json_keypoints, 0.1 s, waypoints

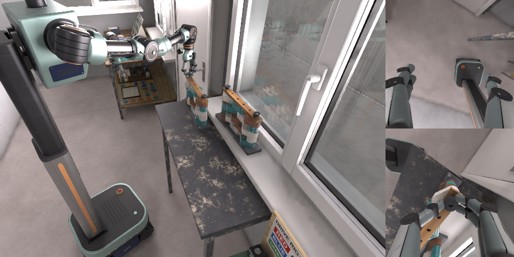R 676 -78 203, 0 0 -100, 97 24 0, 19, tips 0 -18 145, 12 17 147, -12 18 146. L 424 327 123, 0 0 -100, 0 -100 0, 126, tips 0 75 145, 12 -74 147, -12 -74 147. Base. Camera -112 -1030 782, 51 59 -62, 76 -65 0
{"right": {"points": [675.8, -77.4, 322.7, 656.7, -82.5, 202.7, 694.3, -73.1, 202.6], "thumb": [0.0, -18.1, 145.3], "index": [11.5, 17.4, 146.5], "middle": [-11.5, 18.1, 146.5]}, "left": {"points": [424.1, 327.6, 242.9, 424.1, 254.4, 123.0, 424.1, 400.5, 122.8], "thumb": [0.0, 75.1, 145.4], "index": [11.5, -74.1, 146.5], "middle": [-11.5, -74.1, 146.5]}, "base": [0.0, 0.0, 0.000]}

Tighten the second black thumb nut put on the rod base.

{"right": {"points": [676.9, -76.1, 322.7, 665.9, -71.4, 202.7, 687.7, -81.2, 202.7], "thumb": [0.0, -5.8, 140.7], "index": [11.5, 8.4, 143.4], "middle": [-11.5, 8.9, 143.3]}, "left": {"points": [423.8, 327.2, 242.3, 423.9, 254.1, 122.3, 423.9, 400.2, 122.2]}, "base": [-0.3, 0.4, 0.000]}
